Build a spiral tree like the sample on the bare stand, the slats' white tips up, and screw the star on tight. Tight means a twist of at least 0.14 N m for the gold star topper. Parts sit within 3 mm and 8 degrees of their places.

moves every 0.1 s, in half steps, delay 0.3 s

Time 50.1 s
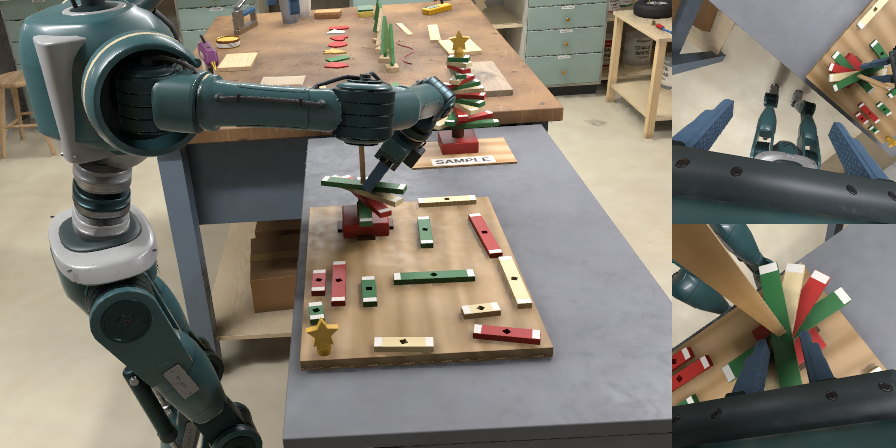C528 R507650572447582521537500593036e505586495 L468574620500600501545500411110e418550666

R553470483500524500500
R560488482501532502500
R560504484501534502500
R556518484500534500500
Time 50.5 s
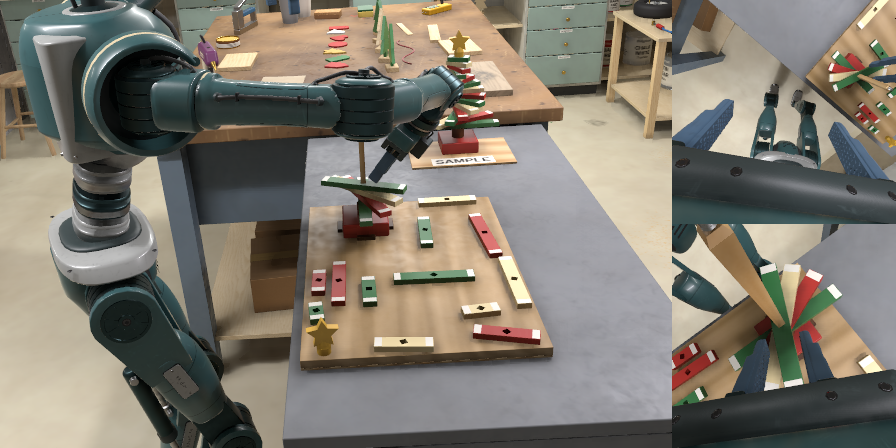C528 R512644570448582523541500591036e505584493 L468574620500600500545500411110e418550666

R554524484499534498500
R554528484499534498500
R556528484500536500500
R554532484500536500500
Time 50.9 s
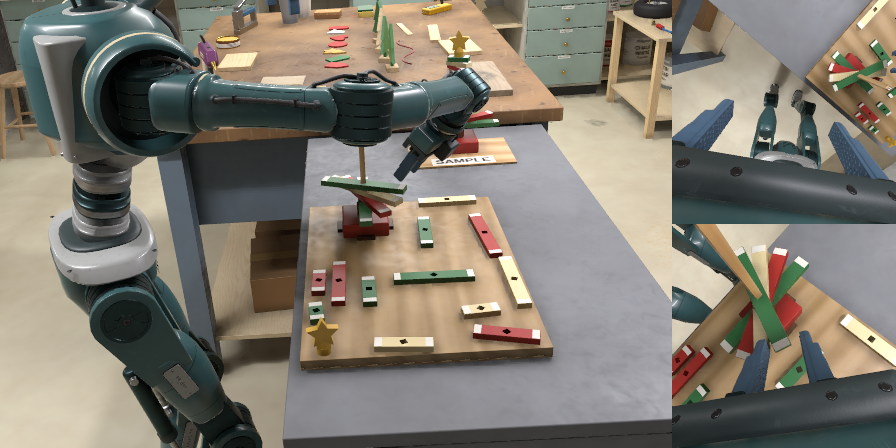C528 R525644567455582536562500579036e504584489 L468574620500600501545500411110e418550666

R554534484500534500500
R552536483500534500500e499510498
R552536483500536500500
R553534483499536498500
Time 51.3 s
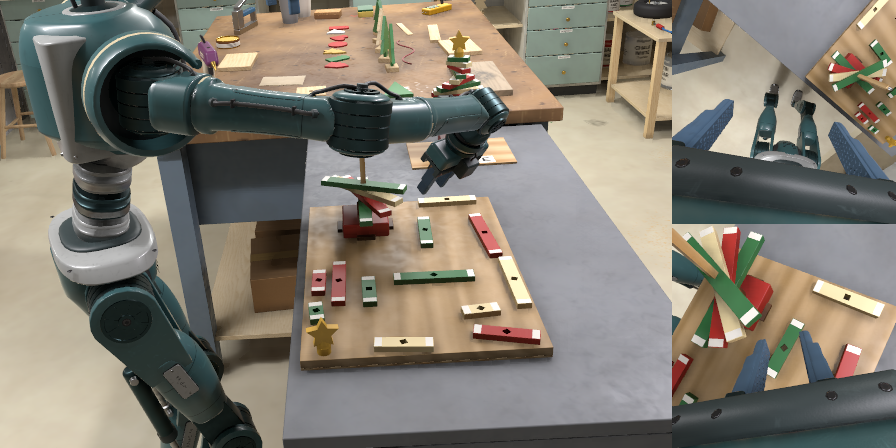C528 R538651563467582547582500557036e503588487 L468574620500600501545500411110e418550666

R553534483499534498500
R554534484499534498500
R552532485500532500500
R540526488500526500500
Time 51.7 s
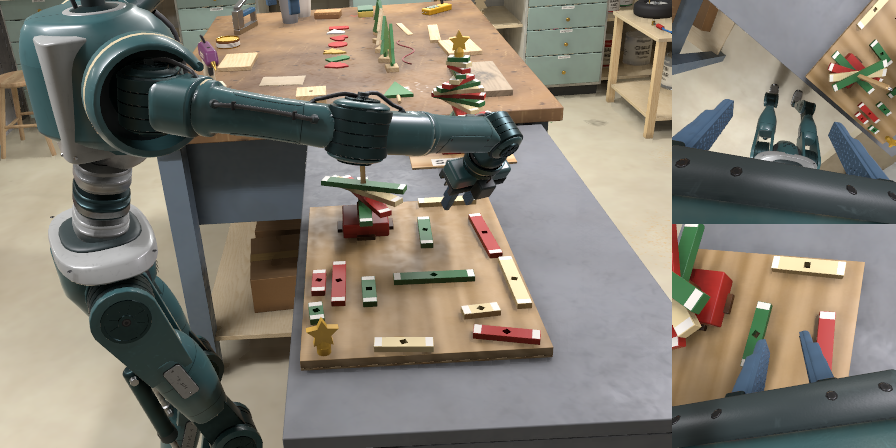C528 R550659559480582554594500534036e503591487 L468574620500600501545500411110e418551666

R529518491500518500500
R515510494499510498500
hold
R502500499
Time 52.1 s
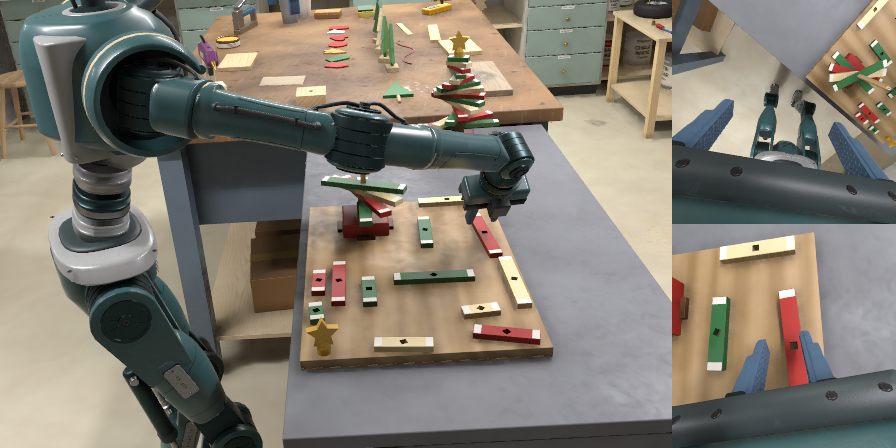C528 R560665556492582557599501513036e503595489 L469574620500600501545500411110e418551666

hold
hold
R497520499500502500500
R495538498
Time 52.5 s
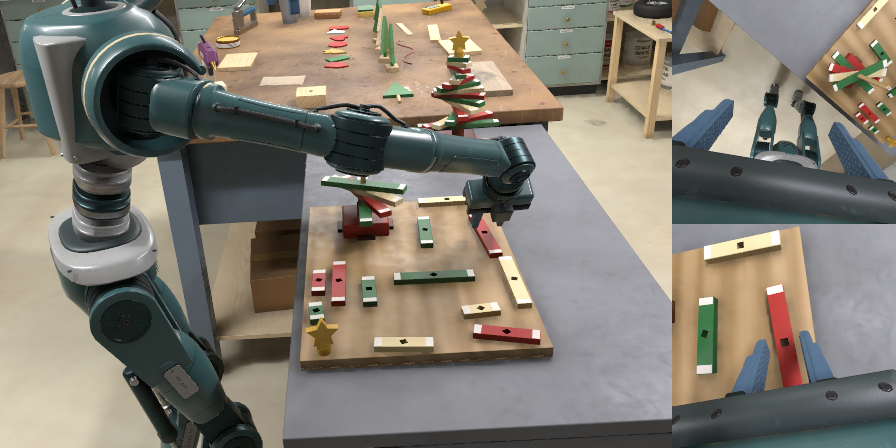C528 R561666555494582557599500510036e503595489 L468574620500600501545500411110e418551666

R497534497
R500514500500500500480
R500506500
hold
